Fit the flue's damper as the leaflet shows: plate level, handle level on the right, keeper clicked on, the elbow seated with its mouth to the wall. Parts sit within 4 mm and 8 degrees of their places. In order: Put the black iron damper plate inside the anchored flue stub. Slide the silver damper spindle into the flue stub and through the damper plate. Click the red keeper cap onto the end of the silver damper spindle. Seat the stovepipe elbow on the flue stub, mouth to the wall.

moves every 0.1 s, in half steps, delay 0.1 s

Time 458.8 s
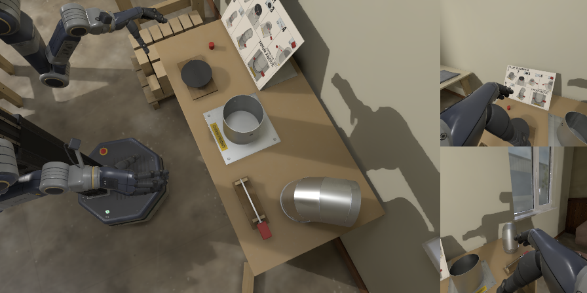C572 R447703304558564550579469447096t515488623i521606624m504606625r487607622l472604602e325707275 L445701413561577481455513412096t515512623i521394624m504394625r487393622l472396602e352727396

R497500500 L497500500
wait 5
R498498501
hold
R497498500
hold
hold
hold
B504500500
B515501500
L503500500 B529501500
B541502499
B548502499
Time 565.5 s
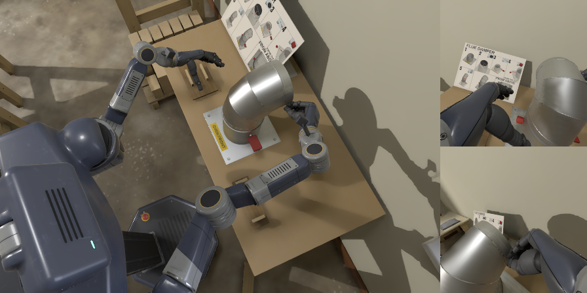C572 R554722357447563557573498569000t515540625i521551626m504550625r487551622l472556610e494702273 L488732393560565454438502422096t515512623i521395624m504394625r487393622l472397603e399739343

Rt503527488i498486494m501493497
Rt506539476i498478488m501490494
Rt507537477i499477488
R500498493t506533481i501478490m499491495
R501498487t506535478i498477488m498489494
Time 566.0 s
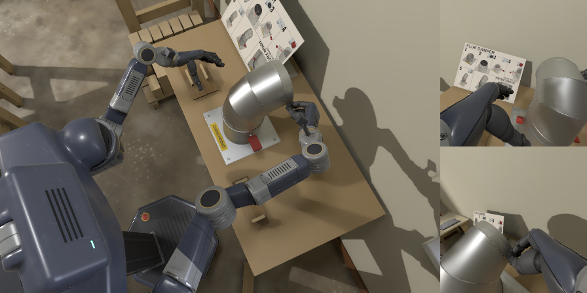C572 R554722357447563557573498569000t515546623i521552626m506550625r487551622l473553610e494702273 L488732393560565454437502422096t515512623i521395624m504394625r487393622l472397603e399739343

R504498475t505532481i498478489m499490494
R509498464t504518491i498485493m501495497
R510500456i498486494
R508498450t504523488i500482492m500494497
R507496448t504517492i502485494m501498498r500503500l499503500
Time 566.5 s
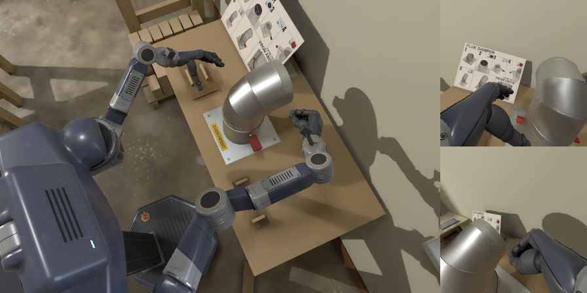C572 R556722348448563557573498569000t513547622i518554626m504549625r487551622l473553610e493705272 L488732393560565454437502422096t515512623i521395624m504394625r487393622l472397603e399739343

R504498450t503506497i502491496m500500499r500502500l500502500
R502496452t502488502i503505499m500511501r500508499l500508500e499506498
R501496453t501486502i501506500m500506501r500508500l500507500
R499496454t501486502i500509500m500509500r500509500l500506499
R498496452t500494501i500505500m500504500r500503500l500503500
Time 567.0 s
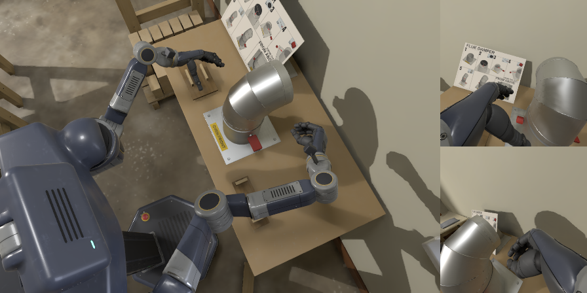C572 R557722336448563557573498569006t515536624i521558626m504557625r487560621l472560609e492707272 L488732393560565454437502422096t515512623i521395624m504394625r487393622l472397603e399739343

R499496457t500492500i500508500m500510500r500507500l500509500
R501496463t500485500i500514500m500515500r500511500l500515500
R499498471t500478500i500521500m500517500r500517500l498520501
R499498481t500475500i500525500m500526500r500522501l500521499
R499498488t500474500i500526500m500523502r500527500l499524494
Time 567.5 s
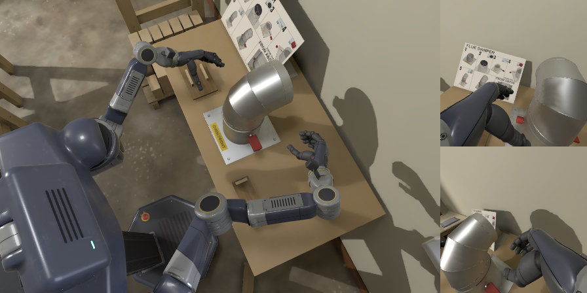C572 R557721327448563557573498569056t515511625i521583626m504580625r487580622l471584610e492710270 L488732393560565454437502422096t515512623i521395624m504394625r487393622l472397603e399739343

Rt500479499i500520499m500526500r500525500l501518493
Rt500485498r500517499l500513494
Rt500493498i500506498
hold
Rr500501500
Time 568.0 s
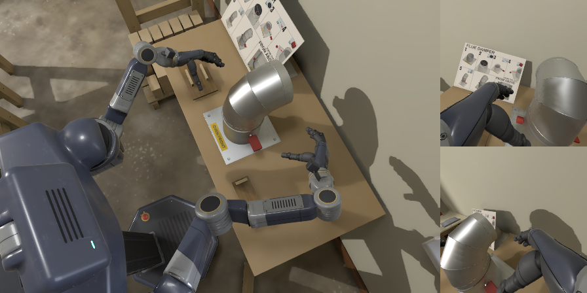C572 R558721326448563557573498569096t515488623i521605624m504606625r487606622l471604602e492710270 L488732393560565454437502422096t515512623i521395624m504394625r487393622l472397603e399739343

Ri500501500l501500500
hold
hold
hold
hold
hold
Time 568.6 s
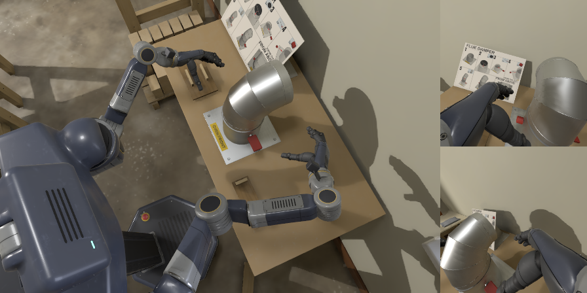C572 R558721326447563557573498569096t515488623i521606624m504606625r487607622l472604602e492710270 L488732393560565454437502422096t515512623i521395624m504394625r487393622l472397603e399739343

hold
hold
hold
hold
hold
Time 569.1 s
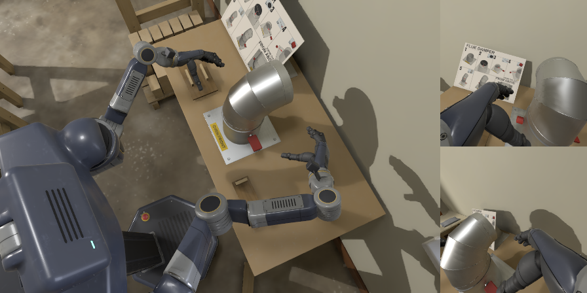C572 R558721326447563557573498569096t515488623i521606624m504606625r487607622l472604602e492710270 L488732393560565454437502422096t515512623i521395624m504394625r487393622l472397603e399739343

hold
hold
hold
hold
hold
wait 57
done
